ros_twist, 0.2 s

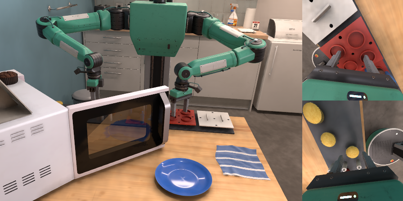R 475 -281 67, -1 1 -100, -100 -1 1, 62. L 513 151 54, 1 0 -100, 72 -70 0, 74. Base. Camera 1708 94 634, -91 -7 -41, -9 100 4

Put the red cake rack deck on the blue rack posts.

right_twist: {linear: {x: 0.000, y: 0.000, z: 0.000}, angular: {x: 0.00, y: 0.00, z: 0.00}}
right_gripper: {position: 0.062}
left_twist: {linear: {x: -0.002, y: -0.002, z: -0.037}, angular: {x: 0.00, y: 0.00, z: 0.00}}
left_gripper: {position: 0.074}
cmd_vel: {linear: {x: 0.000, y: 0.000}, angular: {z: 0.00}}
